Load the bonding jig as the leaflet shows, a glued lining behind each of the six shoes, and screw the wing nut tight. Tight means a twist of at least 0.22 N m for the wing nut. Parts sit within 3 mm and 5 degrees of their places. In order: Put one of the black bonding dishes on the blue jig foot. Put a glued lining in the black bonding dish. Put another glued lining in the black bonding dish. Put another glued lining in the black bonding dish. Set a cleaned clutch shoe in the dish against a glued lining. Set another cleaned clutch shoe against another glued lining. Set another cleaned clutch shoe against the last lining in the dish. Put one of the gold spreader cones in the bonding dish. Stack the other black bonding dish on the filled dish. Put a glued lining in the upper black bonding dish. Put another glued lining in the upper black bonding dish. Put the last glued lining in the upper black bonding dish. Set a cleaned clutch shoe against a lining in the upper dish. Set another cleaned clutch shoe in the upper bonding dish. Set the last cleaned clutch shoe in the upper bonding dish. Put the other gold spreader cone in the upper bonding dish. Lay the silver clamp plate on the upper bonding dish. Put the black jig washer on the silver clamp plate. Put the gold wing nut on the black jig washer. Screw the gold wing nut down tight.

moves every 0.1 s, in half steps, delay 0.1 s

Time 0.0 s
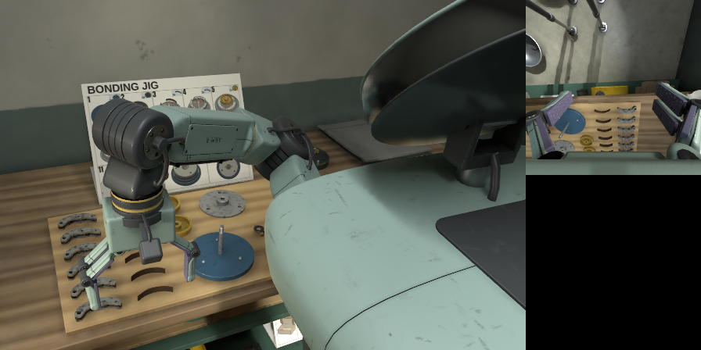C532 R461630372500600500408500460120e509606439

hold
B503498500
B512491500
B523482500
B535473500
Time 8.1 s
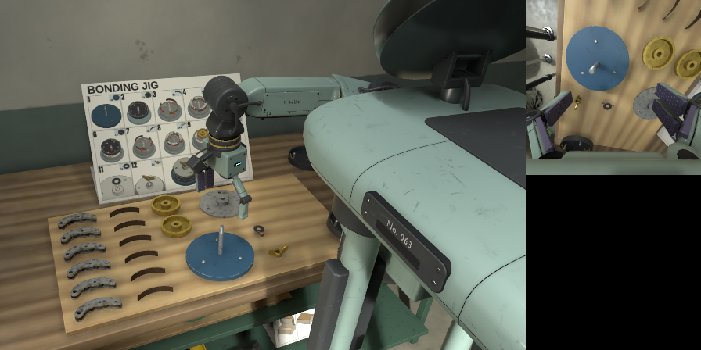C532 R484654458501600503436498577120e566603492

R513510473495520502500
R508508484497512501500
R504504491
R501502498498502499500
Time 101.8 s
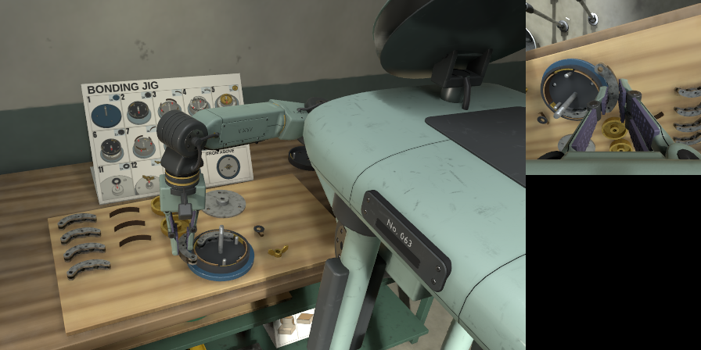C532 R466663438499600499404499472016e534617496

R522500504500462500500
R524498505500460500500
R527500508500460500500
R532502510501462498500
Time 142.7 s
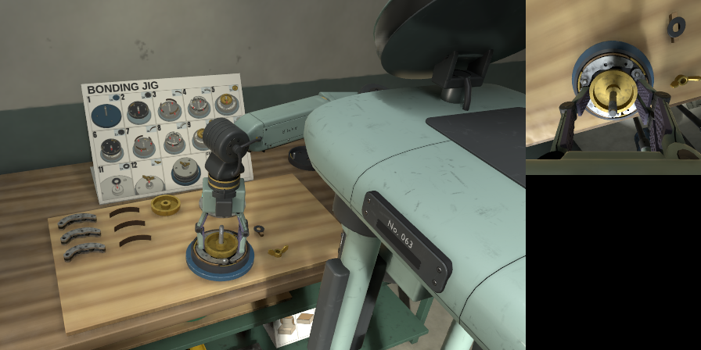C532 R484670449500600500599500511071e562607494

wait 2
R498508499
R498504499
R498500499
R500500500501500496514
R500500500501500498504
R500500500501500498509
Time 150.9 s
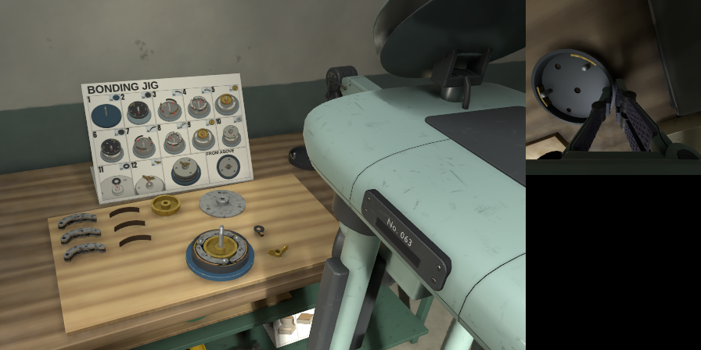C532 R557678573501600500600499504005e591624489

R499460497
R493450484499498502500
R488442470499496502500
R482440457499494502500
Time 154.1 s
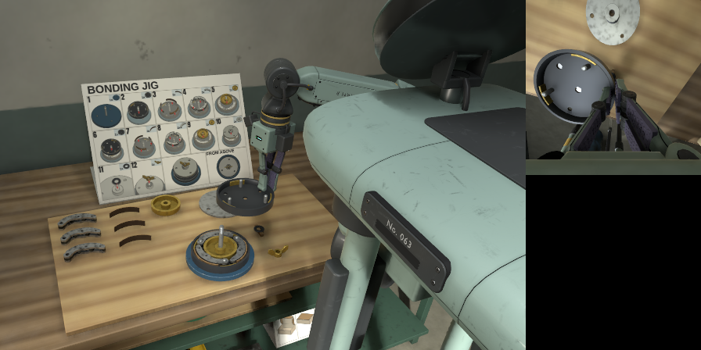C532 R505649477496600496571506570005e598604480

R471502452e471494514
R470502454
R472504455
R475502460
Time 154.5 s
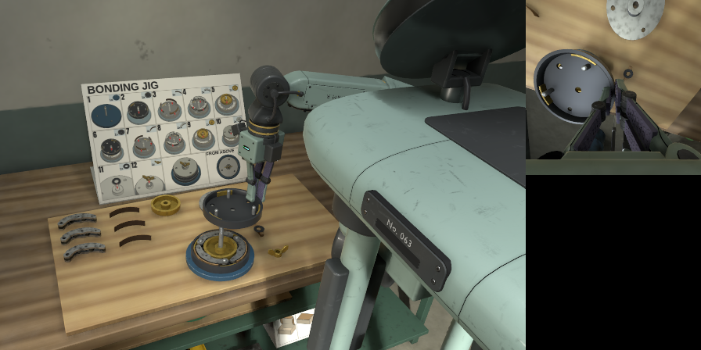C532 R499650467495600496571506570005e592602483

R481500467
R484500475
R491500484
R497498492
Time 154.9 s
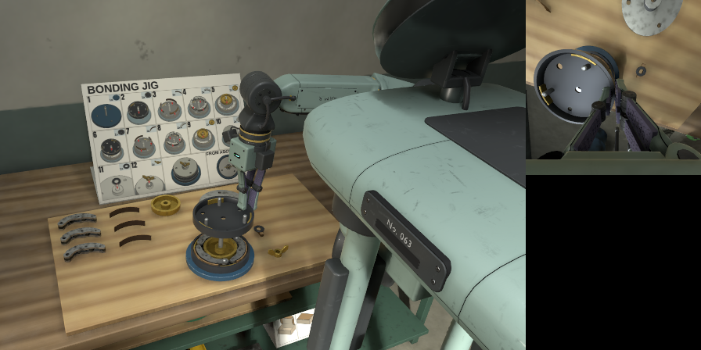C532 R495651461495600495571507570005e586599484

hold
hold
R500498500
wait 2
R500498500
R500500500
R498502499
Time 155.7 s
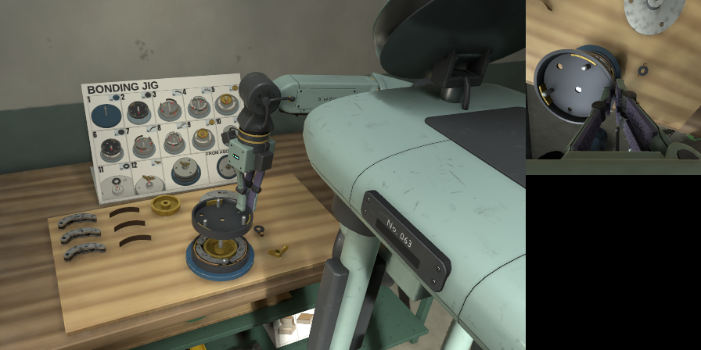C532 R495651461495600495571507570005e586599484

R499502497
R499504497500500500500
R501504498
R501504498502502501500
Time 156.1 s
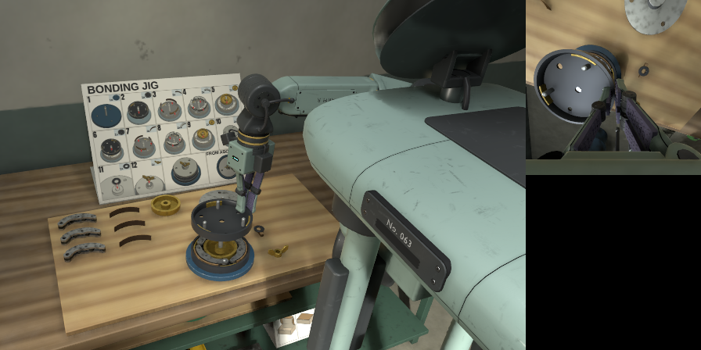C532 R495652460496600496571506570005e585598485

R501502498
hold
R500500500
hold
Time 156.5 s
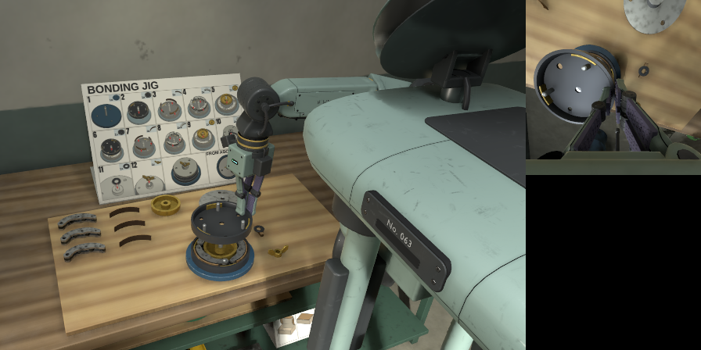C532 R495653460496600497572505569005e585598484

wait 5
R500498500
R497498501
R497500501
R499502502
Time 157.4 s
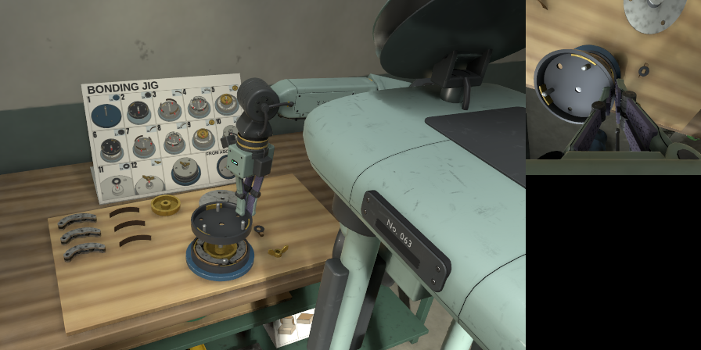C532 R494654460496600497572505569005e585598485

R500504500
R500504500
R500506500
hold
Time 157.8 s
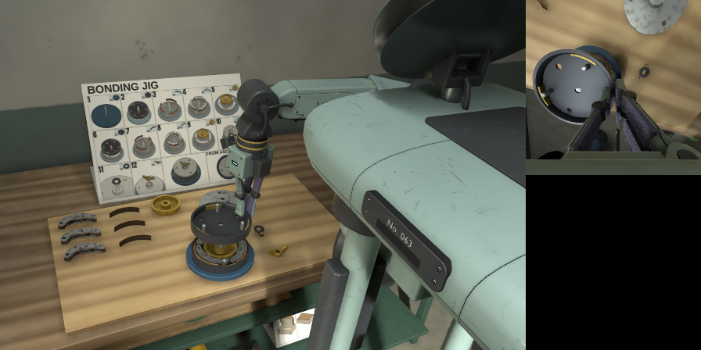C532 R494655460495600496572506569005e585599485

R498504499
R499504497
hold
hold
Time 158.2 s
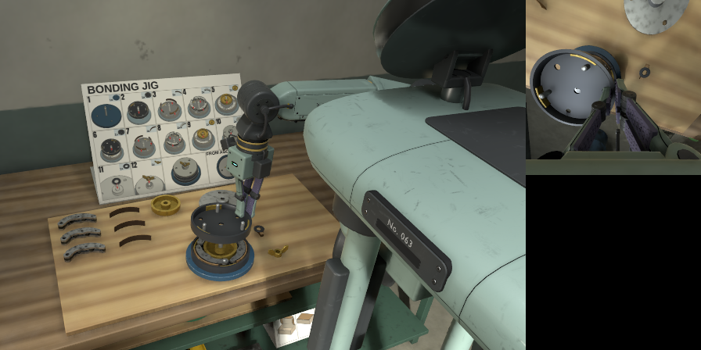C532 R495655460495600496572506569005e585599485

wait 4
R499500497
R499498497
R499496497
R501496498
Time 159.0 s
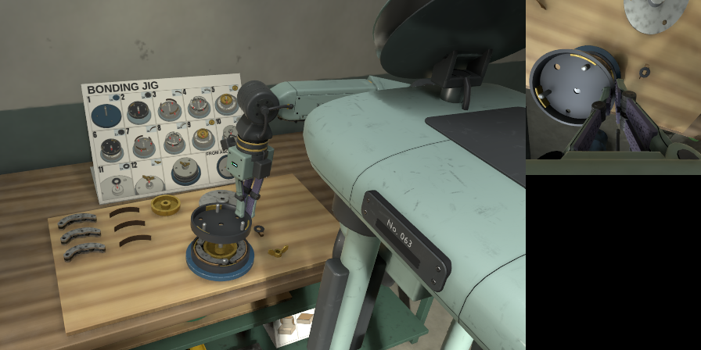C532 R495655460495600497572506569005e585599485

hold
R503498499
hold
R502496501
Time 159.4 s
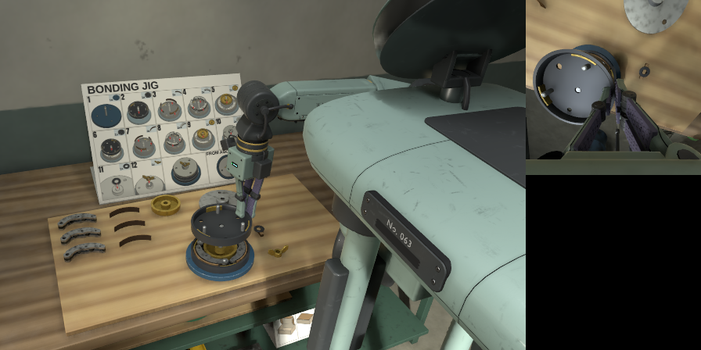C532 R495655460496600497572505569005e585599485

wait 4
R500498500
R498500499500500500500
R499504497
R499508497
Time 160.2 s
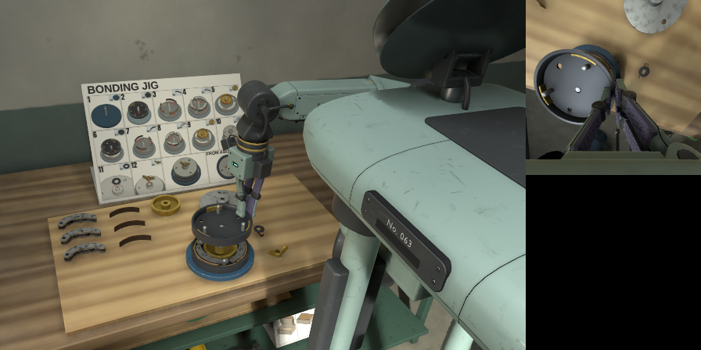C532 R495655460496600497572505569005e585598485

R500508500499498502500
R499508502
R500510500499500502500
R500514500
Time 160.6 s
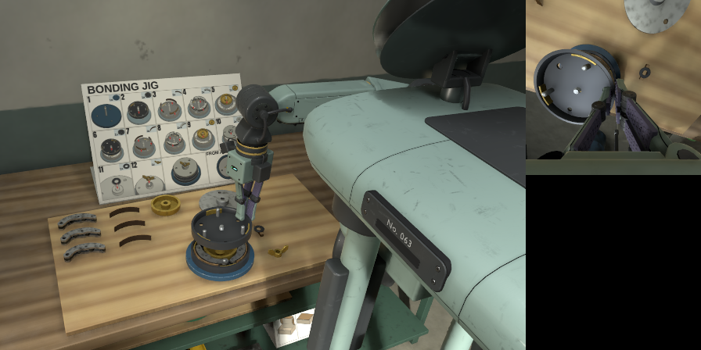C532 R495658460496600498571504570005e585599485

R500516500
R500518500
R501520498
R501520498
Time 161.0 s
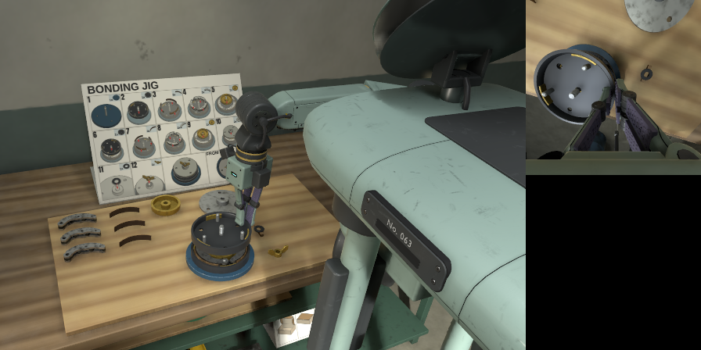C532 R495662460496600498572504570005e584601486

R502518501
R500512500
R500508500
R500504500
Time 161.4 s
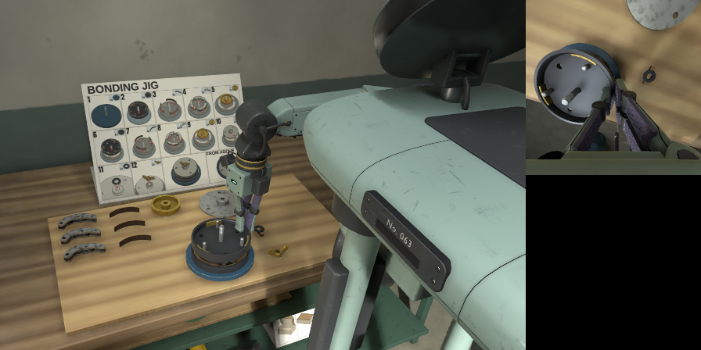C532 R495665460496600498572505570005e584602486

hold
R500498500
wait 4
R501498498
hold
R500500500
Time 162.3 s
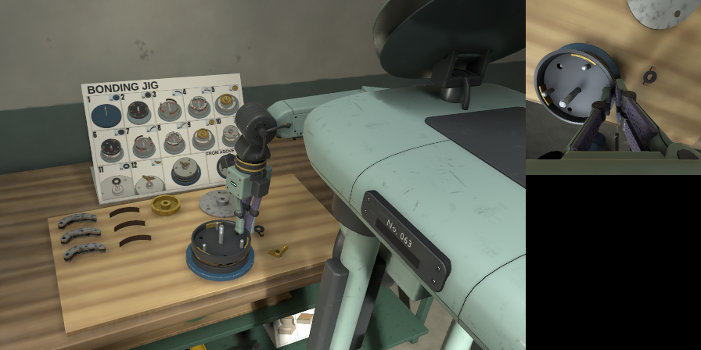C532 R495666460496600498572504570005e584602486

R500502500
R500502500
R500502500
R500502500
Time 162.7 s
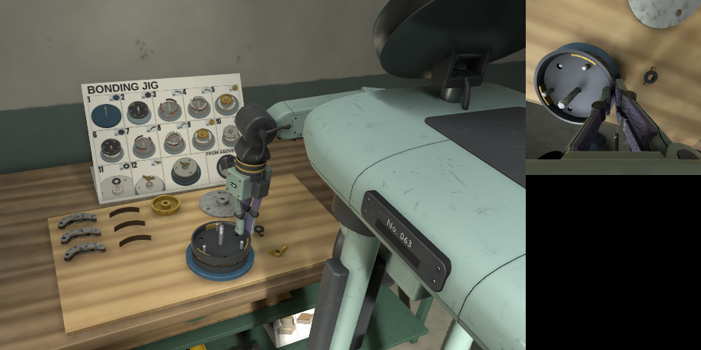C532 R495667460496600498572504570005e584602487

R500504500499500502500
hold
R500502500
hold
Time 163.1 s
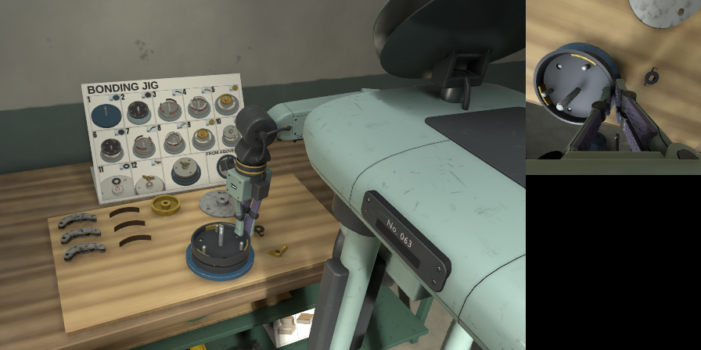C532 R495668460495600497572505570005e585603487

hold
hold
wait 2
R500502500500500500514
R500502500500500500503
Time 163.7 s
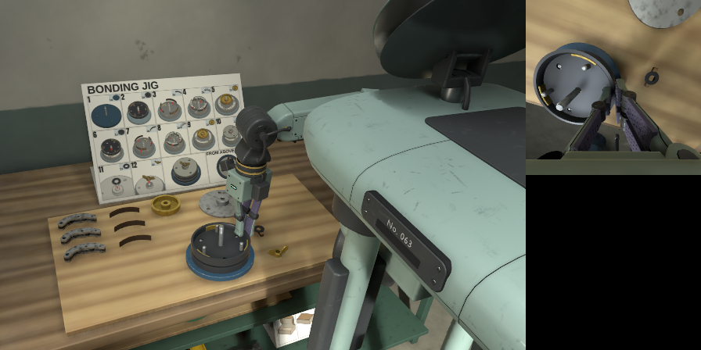C532 R495668460495600498572505570007e584603487

R500500500500500500509
R500496500
R500494500
R500494500
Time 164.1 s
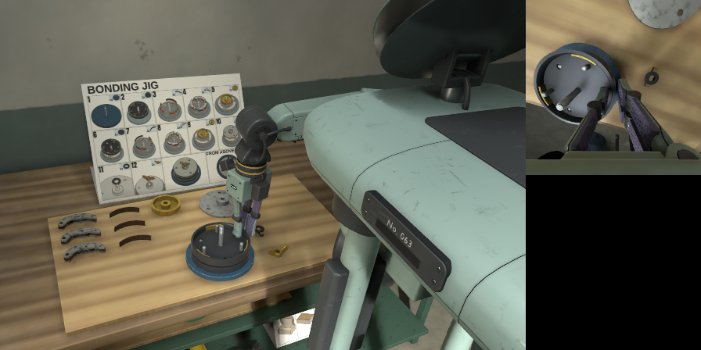C532 R495668460495600498572505570016e584603487

hold
hold
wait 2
R500496500
R500492500
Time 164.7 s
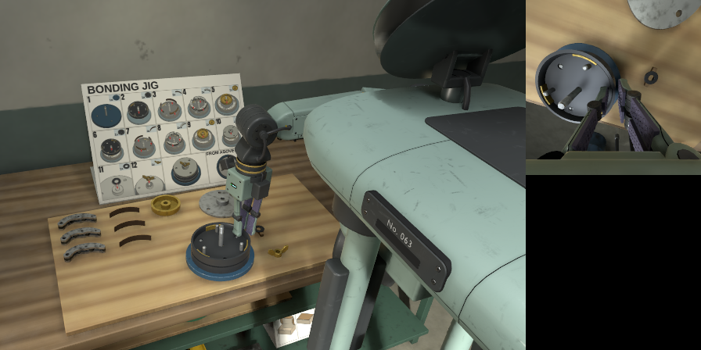C532 R495667460495600498572505570016e585602486

R500486500
R501480498
R500474500
R497470503500496500500
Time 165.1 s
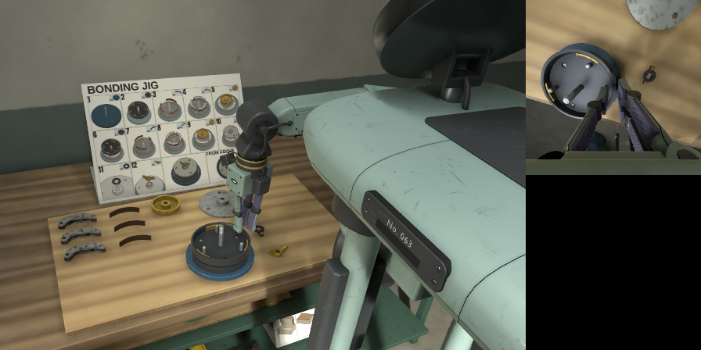C532 R495664460495600498572505570016e585601486

R484478509501484498500
R470490516502470494500
R460496519503464493500e443508525
R459496518504462495500
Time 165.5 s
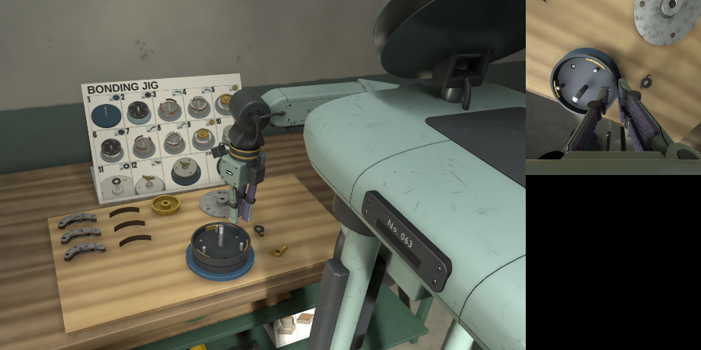C532 R490660463499600499558502581016e578601488

R456498515503462497500
R451500509503462497500
R445504503503462499500
R441506497500462500500
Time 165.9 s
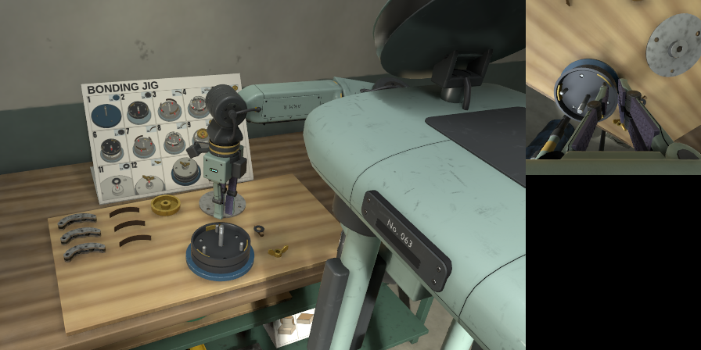C532 R479660465501600501534499594016e565602492

R442506495500462500500
R439506496500460500500
R439506498501460503500
R439506498499462502500
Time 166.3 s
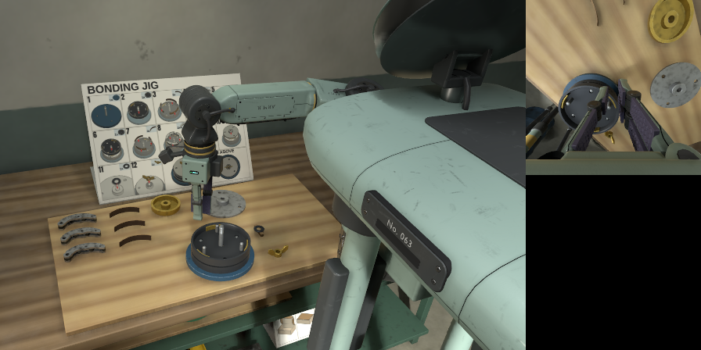C532 R467661464501600500506500600016e552605494

R439504498499462502500
R439506498500462500500
R430512492502464501500
R423518489502466501500
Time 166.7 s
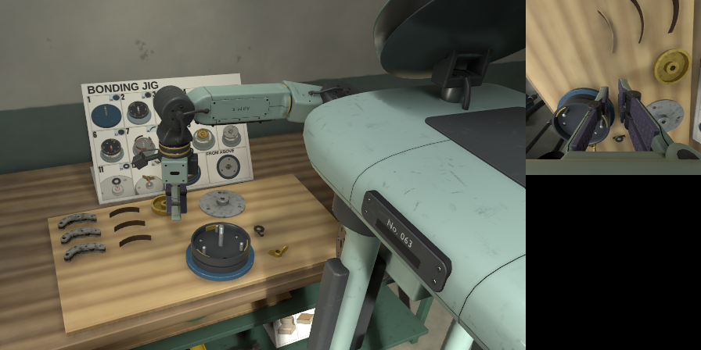C532 R454663463501600500479500598016e538608494

R423520488499468502500
R425522488499468502500
R438530489501476503500
R455534489502484501500
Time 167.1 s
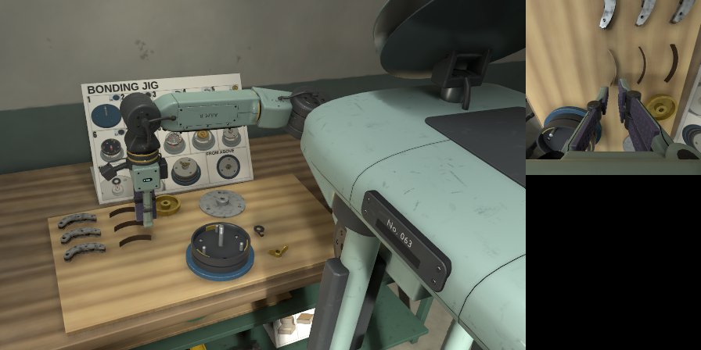C532 R439668461501600500459500591016e523612492

R473534492
R487528495
R496522500
R499516502
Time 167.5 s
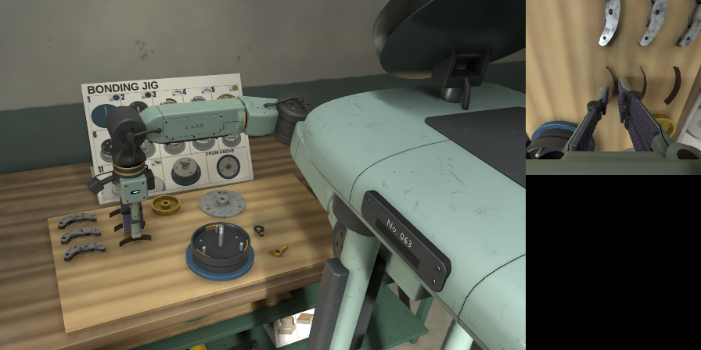C532 R435674459501600501456500590016e519615491

R500512500499500502500
R498508499
hold
R500500500
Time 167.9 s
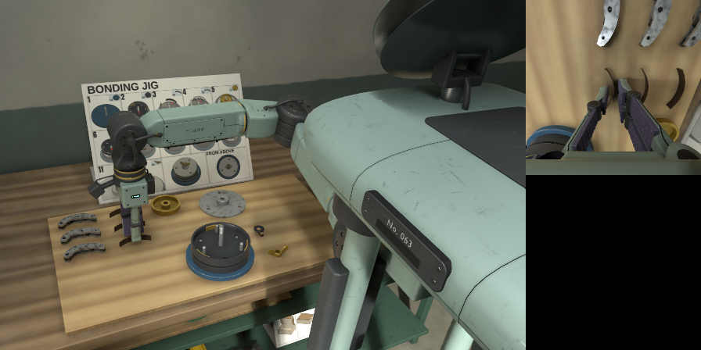C532 R435675459500600500456500590016e519616491

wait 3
R501502498500500500494
R501506498500500500484
hold
hold
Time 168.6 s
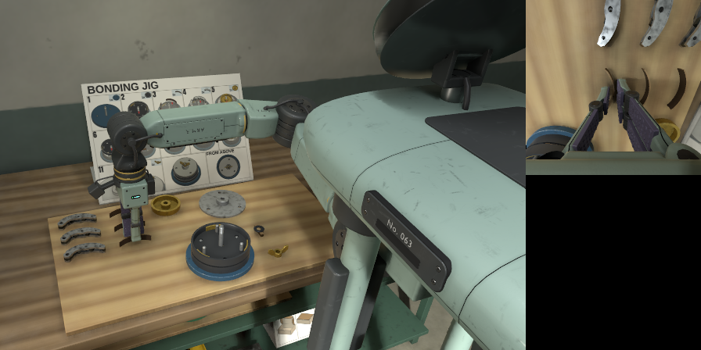C532 R435676459500600500456500590005e519616491

hold
hold
hold
hold
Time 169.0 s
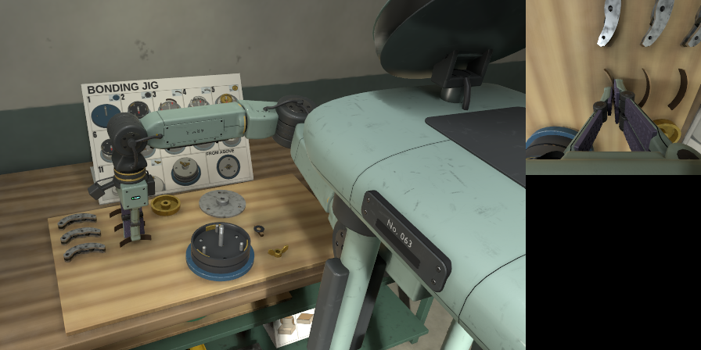C532 R435676459500600500456500590002e519616491

hold
hold
hold
R500496500
R500492500
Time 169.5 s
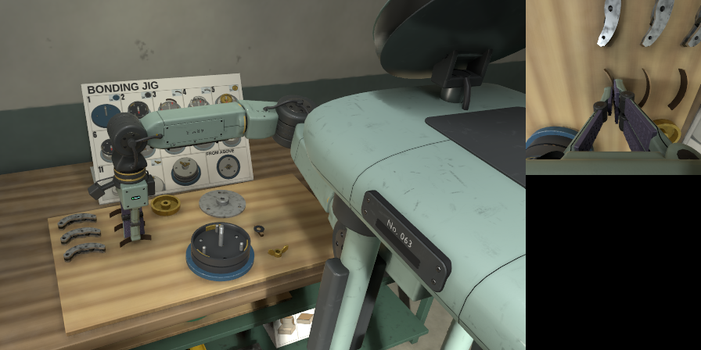C532 R435676459500600500456500590002e519616491

R499484497
R501478498500498500500
R505470498500492500500
R513464499500486500500
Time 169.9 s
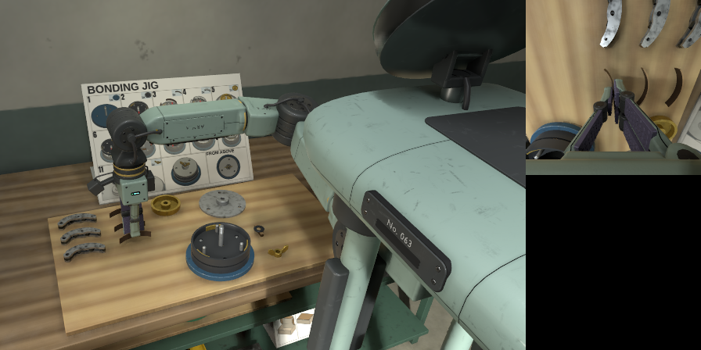C532 R435672459500600500454500589002e520614491

R527460496500476500500
R536458495500468500500
R541464494500464500500
R539472494498464499500
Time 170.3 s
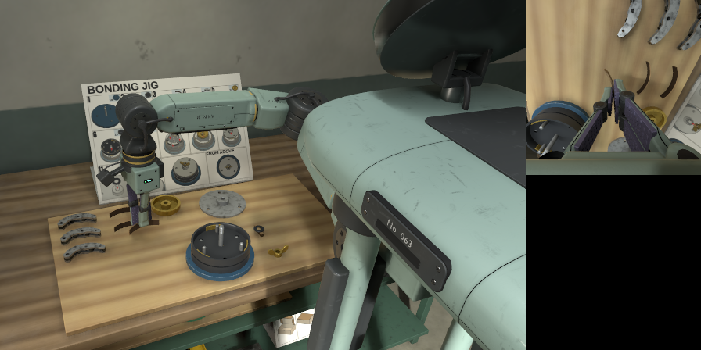C532 R442663458499600501436499577002e526611492

R540482492499462497500
R538490489501462498500e524510509
R537494488500462500500
R536494490500462500500
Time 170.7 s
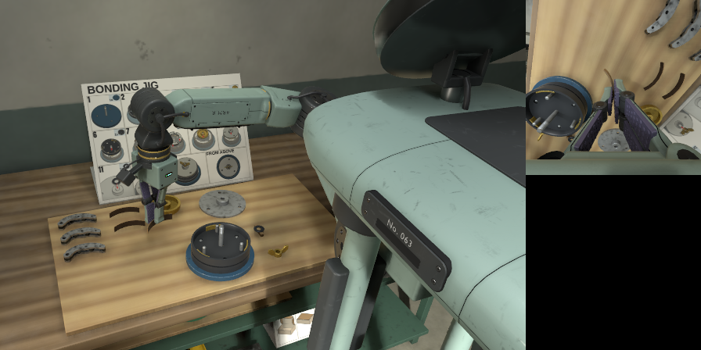C532 R450660456499600500418499557002e531612494

R538494491499464497500
R538496489499464497500
R547498488500464500500
R556500489500464500500
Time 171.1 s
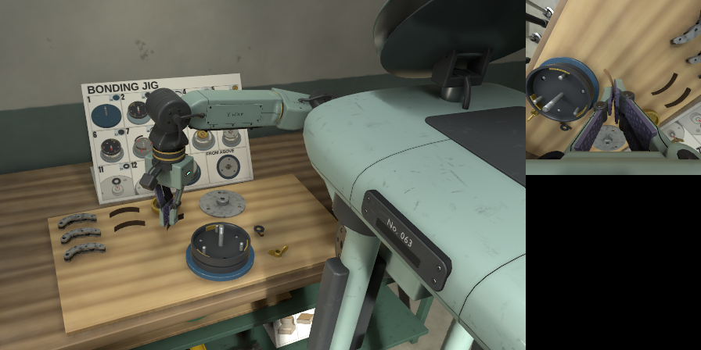C532 R457660454500600500407500537002e535613495

R563502488500466500500e555486502
R559506486499472497500e554478499
R538508491499484497500
R514512497
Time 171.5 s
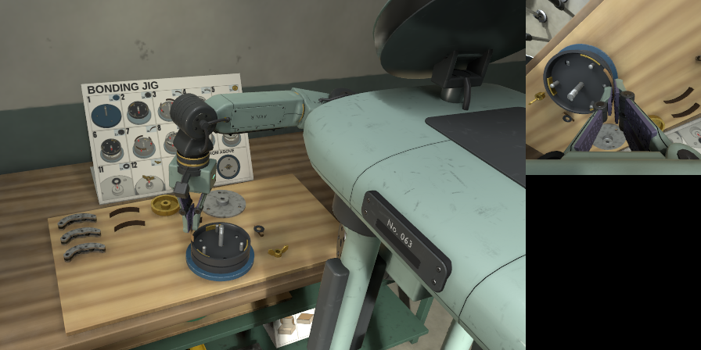C532 R470660451500600500401500514002e547612496

R500510500
R498506499500500500500
R500502500
hold
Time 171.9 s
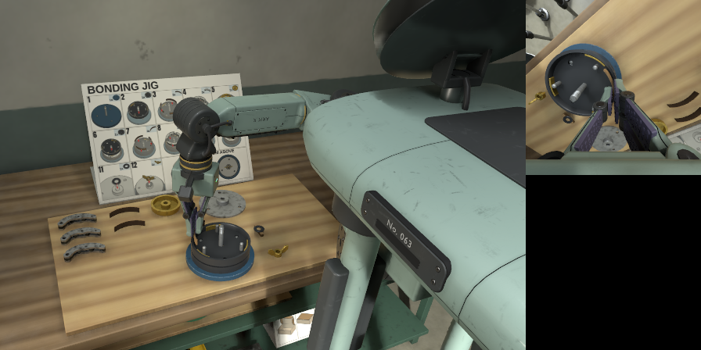C532 R470662451500600500401500514002e547612496

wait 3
R500502500
hold
R500506500
R500508500
